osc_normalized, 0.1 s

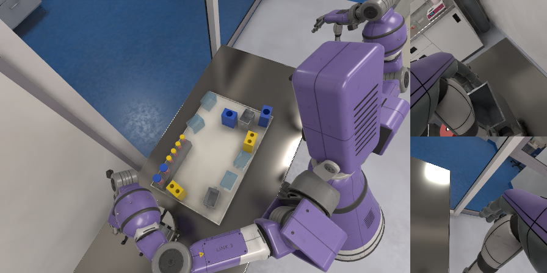R 323 -517 282, 0 0 -100, 96 -27 0, 96, tips 15 -12 123, 21 106 124, 4 106 125, -12 107 122. L 496 508 150, 1 1 -100, 21 -98 -1, 64, tips 15 -6 124, 24 -85 126, 6 -85 125, -10 -43 55. Base. Camera 150 319 1030, 34 -25 -91, -76 -64 -11

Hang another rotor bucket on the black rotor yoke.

[0.000, 0.000, 0.000, 0.000, 0.000, 0.000, -1.00, 0.000, 0.000, 0.000, 0.000, 0.000, 0.000, 0.000, 0.000, 0.000, 0.000, 0.000, 0.000, -0.002, 0.000, -0.014, 0.000, 0.000, 0.000, -0.03, 0.000, 0.000, 0.000, 0.000, 0.000, 0.000, 0.000, 0.000, 0.000, 0.000, 0.000, 0.000, 0.000, 0.000, 0.000]
